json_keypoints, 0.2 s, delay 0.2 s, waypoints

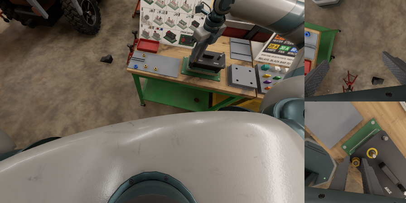R 485 -317 112, 0 0 -100, 29 -96 0, 27. L 657 267 294, 0 0 -100, 0 100 0, 128. Head -10 69. Camera 110 -10 551, 35 -6 -93, -17 -98 0
{"right": {"points": [485.6, -316.8, 232.2, 478.6, -294.5, 112.1, 492.1, -339.8, 112.3]}, "left": {"points": [657.2, 267.1, 414.3, 657.0, 341.3, 294.4, 657.1, 193.3, 294.2]}, "head": [-0.176, 1.201]}

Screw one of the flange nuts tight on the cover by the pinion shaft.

{"right": {"points": [486.3, -316.8, 231.9, 483.2, -307.3, 111.9, 489.0, -326.8, 111.9]}, "left": {"points": [657.1, 267.8, 414.1, 656.9, 341.9, 294.2, 657.0, 193.9, 294.0]}, "head": [-0.186, 1.192]}
